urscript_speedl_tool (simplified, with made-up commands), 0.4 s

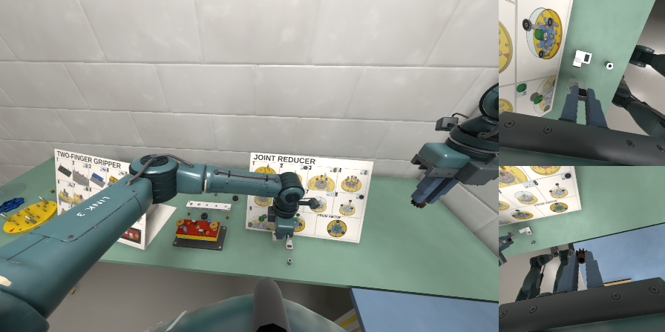R 380 275 243, 1 100 -1, 100 -1 -9, 13. L 98 504 291, 0 100 0, -9 0 -100, 13. Base. Head 5 38. Camera 601, 0 62 79, 100 0 0

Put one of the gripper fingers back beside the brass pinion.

right: speedl(in_tool([0.000, 0.000, 0.000, 0.00, 0.00, 0.00]), a=5)
right: rq_move(255)
left: speedl(in_tool([-0.132, -0.007, -0.126, 0.00, 0.00, 0.00]), a=5)
left: rq_move(255)
set_base([0.000, 0.000, 0.000])
set_head([0.00, 0.00])
